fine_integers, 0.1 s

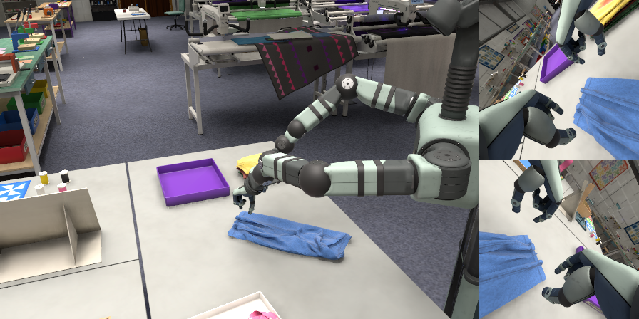R 637 -76 122, 0 0 -100, 92 40 0, 18, tips 13 18 105, 13 61 106, 6 37 62, -8 34 56. L 637 64 124, 0 0 -100, -91 41 0, 19, tips 12 -17 105, 13 -61 105, 6 -37 62, -8 -34 56. Base. Camera 214 1183 893, 33 -84 -44, -94 -35 -3
63663,-7558,12238,17237,26254,3,1805,1311,1800,10456,1275,6079,10564,553,3650,6199,-817,3411,5558,63687,6364,12406,17007,-26401,29,1884,1236,-1737,10450,1284,-6098,10529,564,-3664,6186,-844,-3350,5562,0,0,0

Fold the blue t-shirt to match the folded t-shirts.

63717,-7563,11083,17238,26263,3,1790,1311,1732,10437,1269,6141,10544,550,3698,6187,-819,3407,5528,63769,6309,11246,17001,-26400,21,1893,1241,-1743,10457,1278,-6085,10530,564,-3667,6199,-846,-3382,5508,-1,34,-5
